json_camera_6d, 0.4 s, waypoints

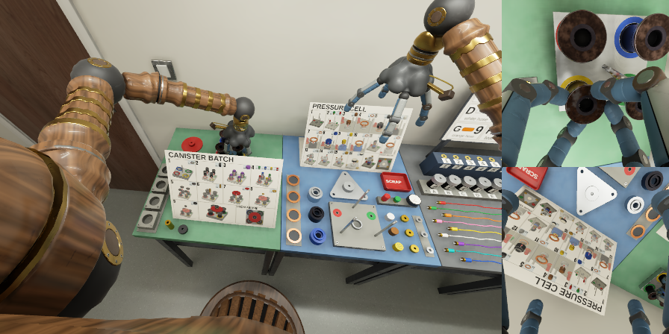R 425 -170 704, 0 57 82, -95 -25 18, 195, tips 0 -110 179, 109 0 179, 0 109 179, -109 0 179. L -66 -91 1024, -14 40 91, -60 -76 24, 33, tips 0 23 171, 24 -17 174, -20 -30 175, -33 14 178. Base. Camera 1716, 0 -57 -82
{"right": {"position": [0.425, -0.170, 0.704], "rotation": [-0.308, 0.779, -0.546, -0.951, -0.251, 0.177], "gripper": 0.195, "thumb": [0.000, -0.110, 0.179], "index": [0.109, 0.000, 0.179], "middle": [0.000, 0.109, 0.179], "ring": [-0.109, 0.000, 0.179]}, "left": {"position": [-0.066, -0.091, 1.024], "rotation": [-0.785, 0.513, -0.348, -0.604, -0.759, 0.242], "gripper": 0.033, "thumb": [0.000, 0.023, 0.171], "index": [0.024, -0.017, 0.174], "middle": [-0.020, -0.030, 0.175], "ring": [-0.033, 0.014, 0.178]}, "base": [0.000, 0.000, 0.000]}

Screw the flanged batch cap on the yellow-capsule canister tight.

{"right": {"position": [0.425, -0.171, 0.707], "rotation": [-0.308, 0.778, -0.548, -0.951, -0.251, 0.178], "gripper": 0.195, "thumb": [0.000, -0.110, 0.179], "index": [0.109, 0.000, 0.179], "middle": [0.000, 0.109, 0.179], "ring": [-0.109, 0.000, 0.179]}, "left": {"position": [-0.065, -0.080, 1.037], "rotation": [-0.785, 0.508, -0.355, -0.607, -0.743, 0.282], "gripper": 0.019, "thumb": [0.000, 0.010, 0.167], "index": [0.001, 0.000, 0.161], "middle": [0.000, -0.001, 0.161], "ring": [0.001, 0.000, 0.159]}, "base": [0.000, 0.000, 0.000]}
